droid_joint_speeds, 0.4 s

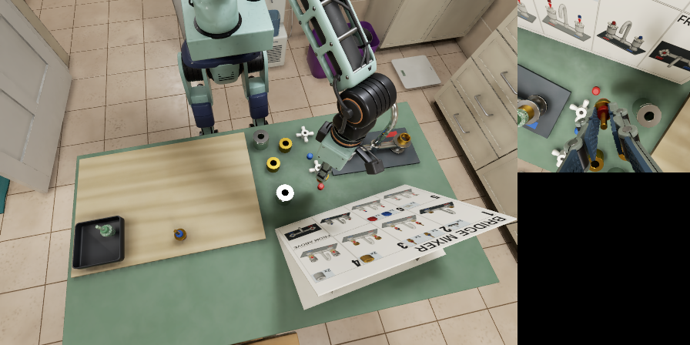R joints -11 41 13 82 -10 58 -15, 572 192 1015, 0 0 -100, 66 -75 0, 17. Torso joints 431. Base. Camera 804 -32 1639, -39 8 -92, 20 98 1

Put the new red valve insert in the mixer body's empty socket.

[-0.46, 0.27, 0.00, -0.53, -0.03, 0.26, 0.40, 0.94, 0.000, 0.000, 0.000, 0.000]
